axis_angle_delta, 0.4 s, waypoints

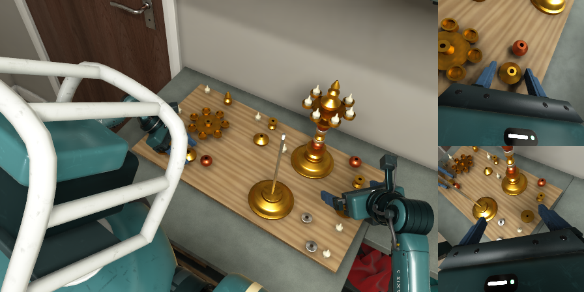R 509 -265 177, 50 51 -70, 71 -70 0, 110. L 495 182 32, 19 -69 -70, -96 -27 0, 60. Base. Camera -52 -268 927, 53 33 -78, 53 -85 0

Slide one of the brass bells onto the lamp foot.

left position: 0.0 0.0 -0.3; rotation: 0.90 -0.14 0.42 0.1; gripper: 3.5
base: 0.0 0.0 0.0
